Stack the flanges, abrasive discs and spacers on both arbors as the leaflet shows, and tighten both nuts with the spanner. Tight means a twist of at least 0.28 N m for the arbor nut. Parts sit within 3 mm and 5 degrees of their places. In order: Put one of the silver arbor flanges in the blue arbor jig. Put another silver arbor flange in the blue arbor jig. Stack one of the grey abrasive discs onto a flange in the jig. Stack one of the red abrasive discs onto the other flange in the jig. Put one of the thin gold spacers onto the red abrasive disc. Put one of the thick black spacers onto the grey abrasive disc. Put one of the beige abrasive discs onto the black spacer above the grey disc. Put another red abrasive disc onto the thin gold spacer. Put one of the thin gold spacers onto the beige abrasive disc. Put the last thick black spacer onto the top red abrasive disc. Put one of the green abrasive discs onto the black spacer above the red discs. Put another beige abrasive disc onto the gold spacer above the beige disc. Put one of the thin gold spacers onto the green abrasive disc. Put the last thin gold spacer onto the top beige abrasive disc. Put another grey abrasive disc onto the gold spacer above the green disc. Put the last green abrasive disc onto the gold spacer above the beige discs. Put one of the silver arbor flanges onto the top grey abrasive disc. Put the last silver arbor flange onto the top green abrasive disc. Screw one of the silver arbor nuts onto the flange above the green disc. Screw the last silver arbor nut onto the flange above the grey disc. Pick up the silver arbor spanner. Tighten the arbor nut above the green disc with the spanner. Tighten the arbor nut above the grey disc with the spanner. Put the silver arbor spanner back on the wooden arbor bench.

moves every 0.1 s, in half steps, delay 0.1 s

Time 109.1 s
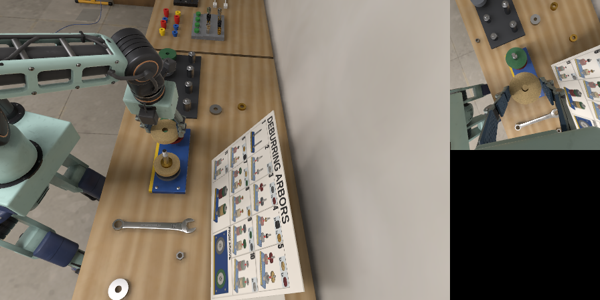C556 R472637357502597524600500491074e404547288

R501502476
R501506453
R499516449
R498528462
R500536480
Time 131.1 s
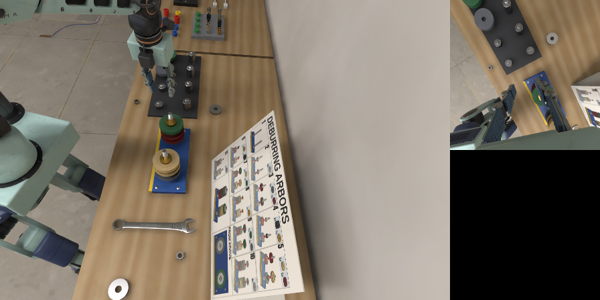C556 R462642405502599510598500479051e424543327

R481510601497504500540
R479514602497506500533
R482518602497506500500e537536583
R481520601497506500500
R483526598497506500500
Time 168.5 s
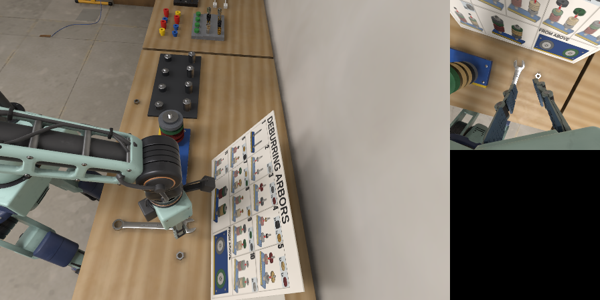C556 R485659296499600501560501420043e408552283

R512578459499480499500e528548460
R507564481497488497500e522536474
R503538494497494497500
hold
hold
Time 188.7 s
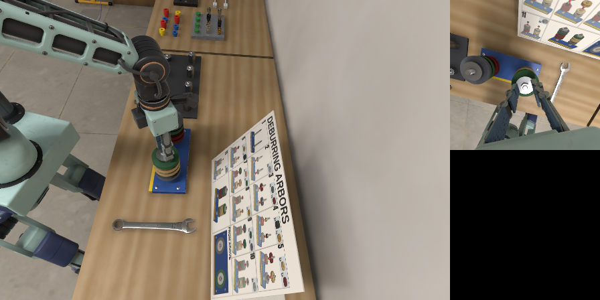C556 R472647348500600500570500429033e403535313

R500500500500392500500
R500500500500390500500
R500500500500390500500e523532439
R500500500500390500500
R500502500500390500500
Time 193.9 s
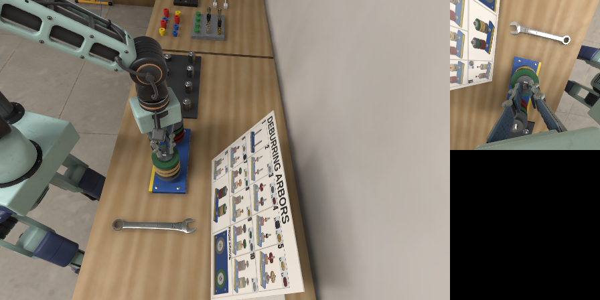C556 R472648348499600500404499471018e400532328

R504498499500610500500
R501498499500610500500e497500506
R501498499499610499500
R501498499500602500500
R501498499500564500500
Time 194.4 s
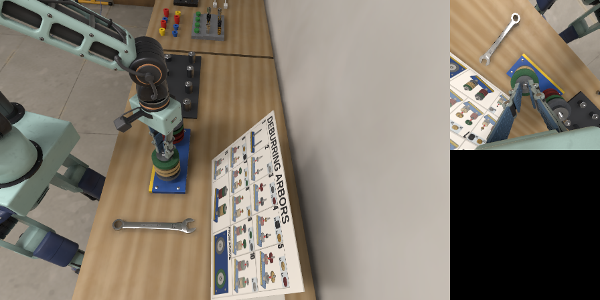C556 R472648348500600500426499568018e400531330

hold
hold
hold
R500498500500500500515
hold
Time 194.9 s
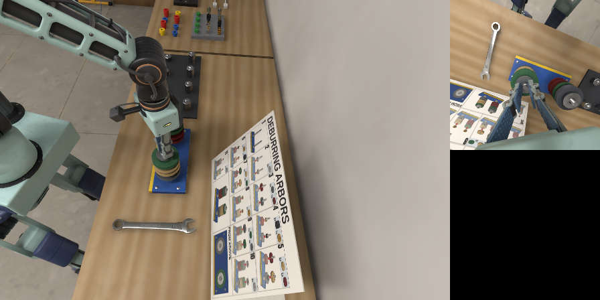C556 R472648348500600500440500580018e400531330

hold
hold
R500500500500474500500
R500500500500430500500
R500500500499400499500
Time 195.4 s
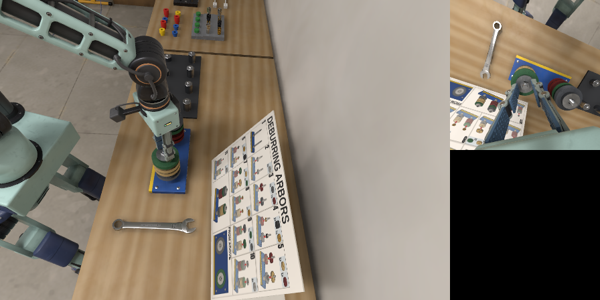C556 R472647348500600500429500571033e400531330

R500500500499390499500
R500500500500390500500e505502483
R500502500499390501500
R500502500500390500500
R499500501500390500500
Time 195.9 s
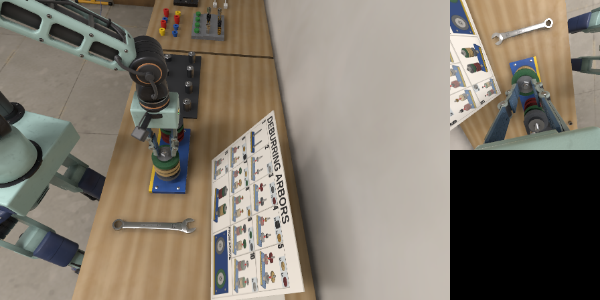C556 R472648348500600500403500475033e401532327

R499498499500390500500
R501500499500390500500e504504479
R501500499500390500500
R500500500500388500500
R499500501499390499500e505506474
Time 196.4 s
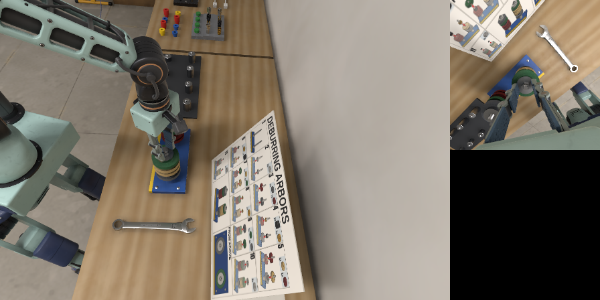C556 R472647348500600500473500404033e401533322

R500500500499392499500
R501500499499390501500
R500500500499388501500
R499500501500388500500e512516456
R497500500500390500500
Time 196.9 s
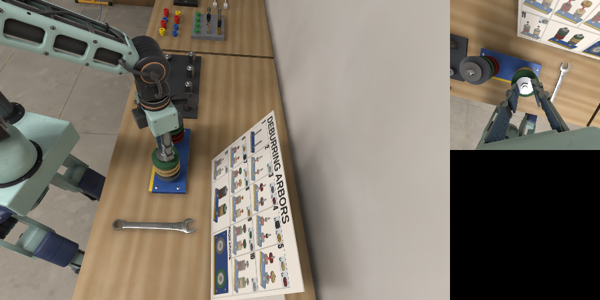C556 R472647348500600500570500429033e404536312

R500502500500392500500
R501502501500390500500
R500500500500390500500e524534440
R499500499500388500500
R500502500500390500500
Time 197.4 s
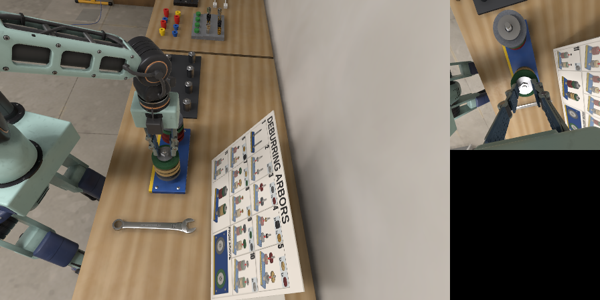C556 R472647348500600500597500525033e409544297

R500502500499390499500
R500500500499390499500
R500500500500392500500e530554449
R500500500500390500500
R500502500500390500500
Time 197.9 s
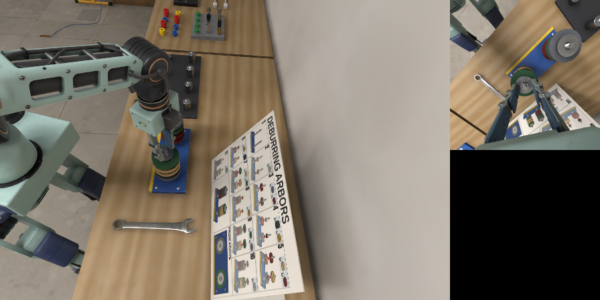C556 R472647348500600500527500596033e416557283

R499502501500390500500
R501502501500392500500
R500500500500414500500e524544478
R500500500500458500500
hold
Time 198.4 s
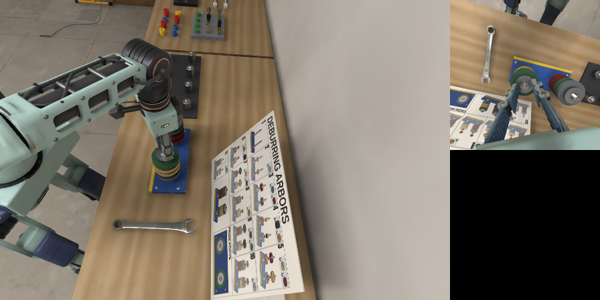C556 R472647348500600501441499581033e422569276

hold
R500500500500502500476
hold
hold
hold
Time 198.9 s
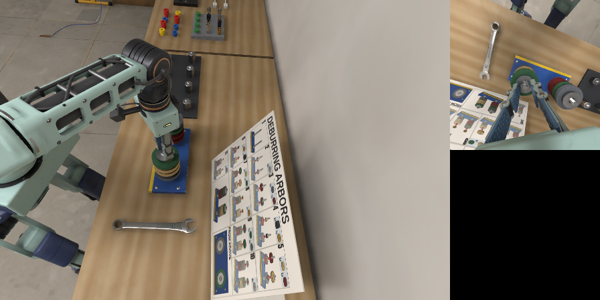C556 R472648348500600501440499580019e422568276

hold
hold
R500500500500508500500
R500500500500546500500
R500500500500586500500
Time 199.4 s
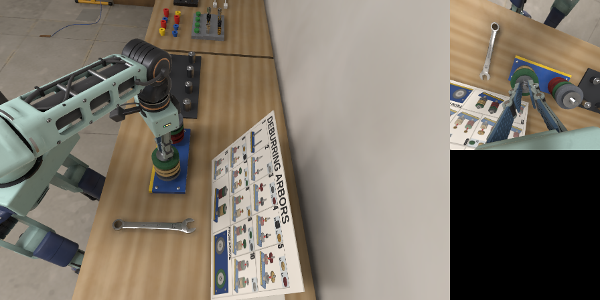C556 R472648348500600501446500584018e421566277

R499500501499604501500
R499500501499608501500e475450534
R499500501500610500500
R499500501500610500500
R500498503500608500500
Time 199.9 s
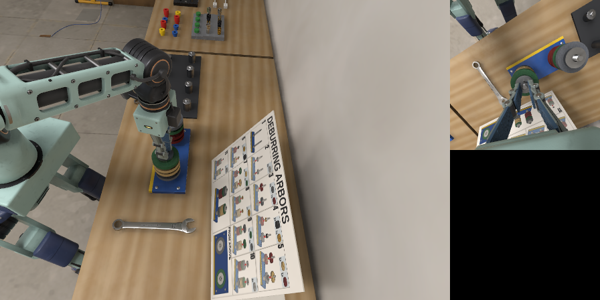C556 R472648348500600500541500591018e414552287

R500498503501608501500
R500498503501608501500
R501498504500608500500e480462553
R501498504500608500500
R501498504500608500500
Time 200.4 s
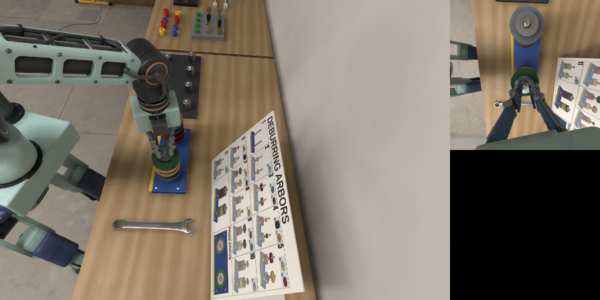C556 R472648348500600500599500511018e407541302

R503498506500608500500
R503498506500608500500
R504498504500608500500e487482545
R504498504500608500500
R504498504501608499500
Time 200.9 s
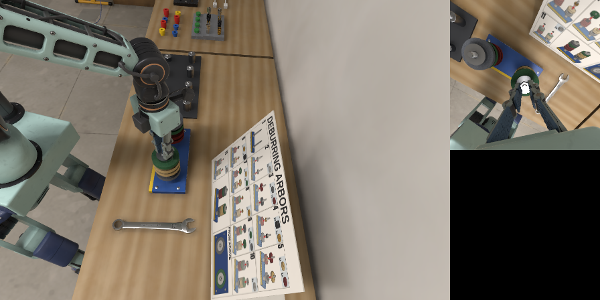C556 R472648348499600500560500420018e403535316

R506498503501608499500
R506498503501608499500
R506498503500608500500e495496520
R507498501500610500500
R506498500500608497500
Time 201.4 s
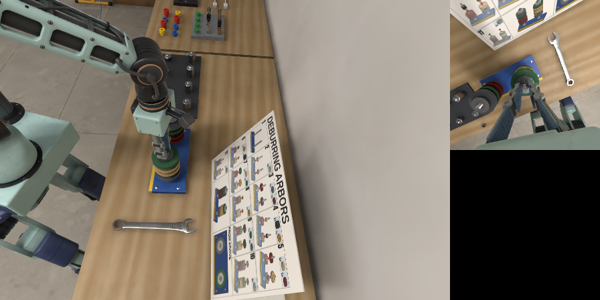C556 R472648348499600500463500407018e401533323

R506498500500608497500
R506498500499608499500
R504498499500608500500
R504498499500610500500
R504498499500608500500e499498507
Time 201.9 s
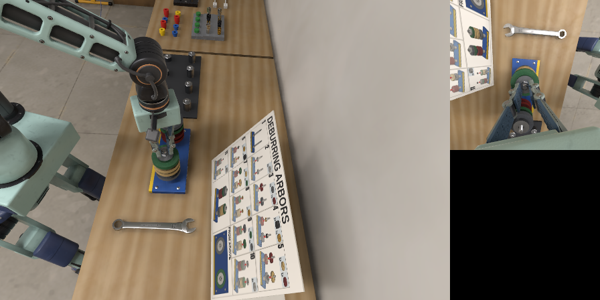C556 R472648348499600500401499484018e400532328

R503498497500610500500
R503498497500610500500
R501498499500600500500
R501498499500564500500
hold
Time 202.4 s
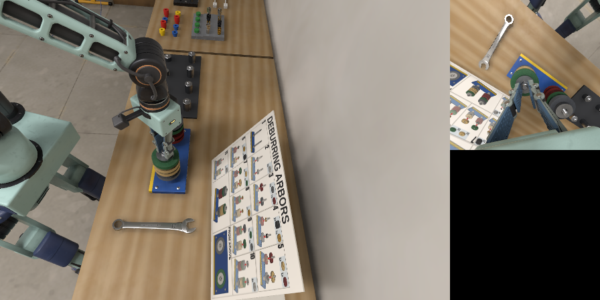C556 R472648348500600501431499572018e400532330

hold
hold
R501498499500500500518
hold
hold
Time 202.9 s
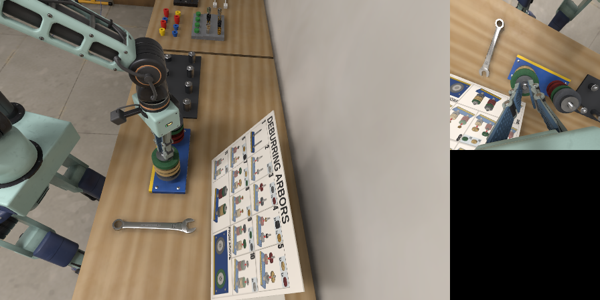C556 R472648348500600501434500575024e400532330

hold
hold
hold
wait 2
R494472506500496500500
R490448516500490500500
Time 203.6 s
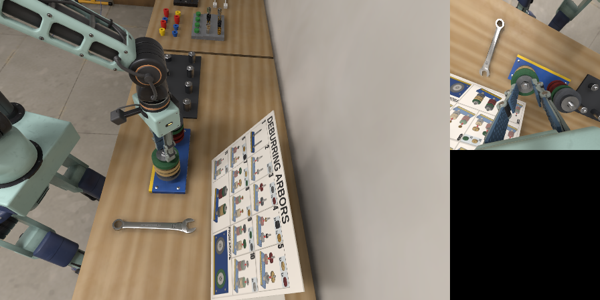C556 R472646349500600501433499574036e398531331

R475450546499466499500
R459470577499444501500
R451488591499434501500
R448504591500432500500
R448514594500432500500
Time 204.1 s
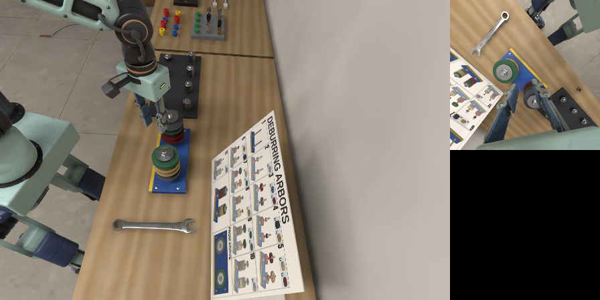C556 R460639370501600499404501527036e390529337

R448518594501432501500
R451524591501432501500
R451528591501434501507e534506502
R449532593501432501500
R453536589501432501500
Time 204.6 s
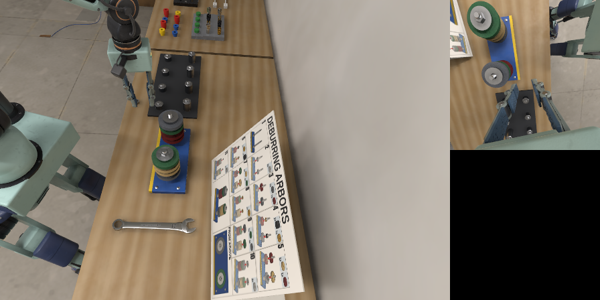C556 R448646393500600499405500470043e397531339

R452540587501434501500
R452544587503434500500
R455550584503434500500
R456556577503434500500
R460568573503432500500e576546551
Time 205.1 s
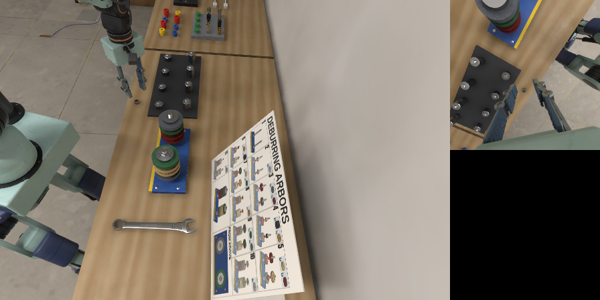C556 R436659416500600499442499419043e415538348

R466572564501434499500e572552555
R477570544500448500500
R486560523501464501500
R496534507503482500500
hold
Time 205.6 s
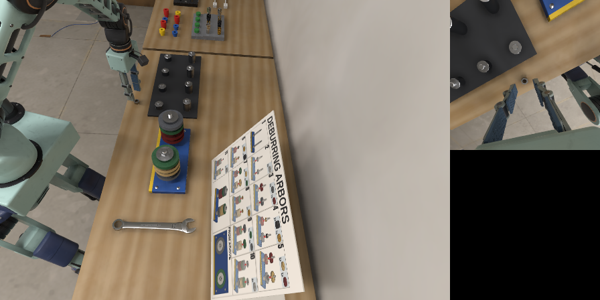C556 R430675427500600499481499402043e429549359

hold
hold
R500500500500500500500
hold
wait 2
R500520500
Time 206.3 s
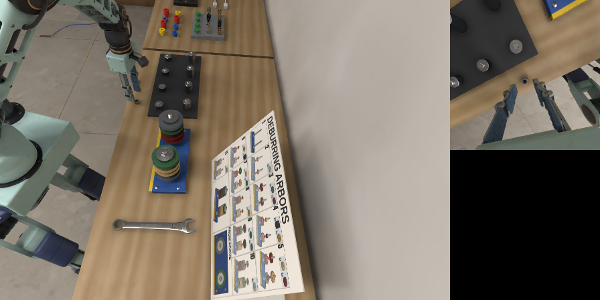C556 R430675427500600500481500402043e429549359

R500538500500498500500
R499544501
R500536500
R500520500
hold
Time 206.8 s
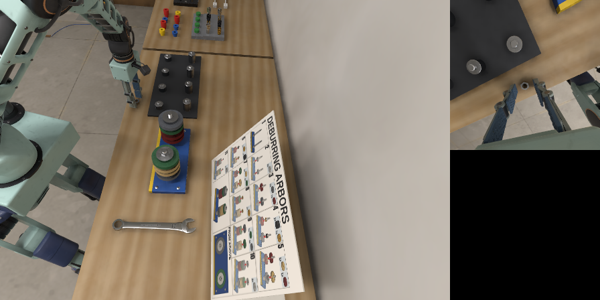C556 R430684427500600500482500402043e431553363

hold
R500500500500500500465
hold
hold
hold
hold
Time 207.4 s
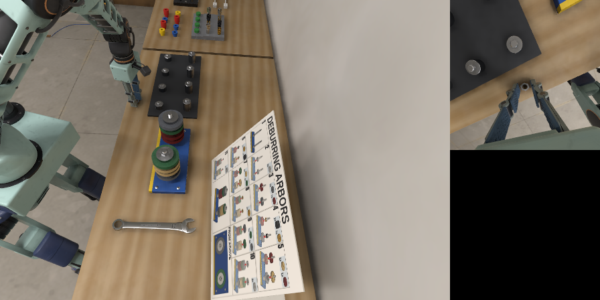C556 R430684427500600500482500402019e431553363

hold
hold
hold
hold
hold
R501470499500494500500
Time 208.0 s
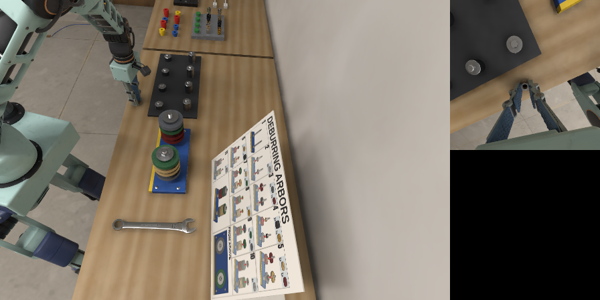C556 R430684427500600500482500402018e431553363

R503444497500482500500
R504442493500458500500e501486456
R510452490500434500500e515498456
R515458487500422500500e518502456
R515460484500420500500e519504457
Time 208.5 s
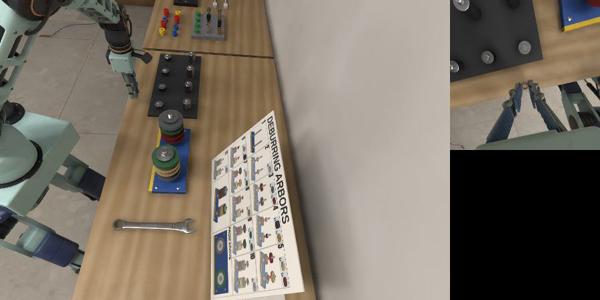C556 R432671425500600500520500402018e432550352

R518464481497422500500e519506457
R521464478499422499500e520508456
R521466478500422500500e522512454
R524468476500422500500e520514453
R525472474499422499500e522518454
